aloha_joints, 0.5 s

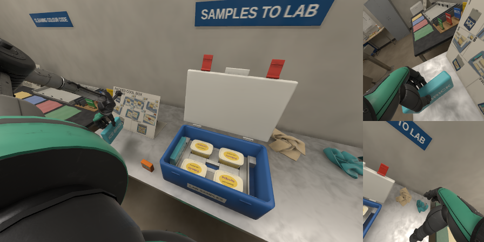R joints 123 31 -72 60 -101 100 -153, 547 -211 1485, 0 0 -100, 100 0 0, 96, tips 15 -12 123, 21 106 124, 4 106 125, -13 107 122, -28 104 102. L joints -16 114 -34 86 79 -49 124, 284 721 986, 12 1 -99, 37 -93 4, 25, tips 17 -28 124, 20 -68 126, 3 -67 126, -12 -65 121, -27 -63 109. Torso joints 384. Base. Head 35 38. Camera 79 50 1454, 63 45 -63, 57 -82 -1
[-0.284, 1.983, -0.585, 1.497, 1.380, -0.861, 2.169, 0.26, 0.017, -0.028, 0.124, 0.020, -0.068, 0.126, 0.003, -0.067, 0.126, -0.012, -0.065, 0.121, -0.027, -0.063, 0.109, 2.144, 0.549, -1.263, 1.055, -1.767, 1.754, -2.663, 1.00, 0.015, -0.012, 0.123, 0.021, 0.106, 0.124, 0.004, 0.106, 0.125, -0.013, 0.107, 0.122, -0.028, 0.104, 0.102, 0.384, 0.000, 0.000, 0.000, 0.612, 0.663]

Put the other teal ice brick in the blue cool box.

[-0.125, 2.186, -0.615, 1.746, 1.445, -0.932, 2.179, 0.11, 0.017, -0.058, 0.112, 0.020, -0.050, 0.120, 0.004, -0.055, 0.122, -0.012, -0.060, 0.120, -0.027, -0.063, 0.109, 2.143, 0.552, -1.263, 1.058, -1.766, 1.754, -2.663, 1.00, 0.015, -0.012, 0.123, 0.021, 0.106, 0.124, 0.004, 0.106, 0.125, -0.013, 0.107, 0.122, -0.028, 0.104, 0.102, 0.384, 0.000, 0.000, 0.000, 0.612, 0.663]
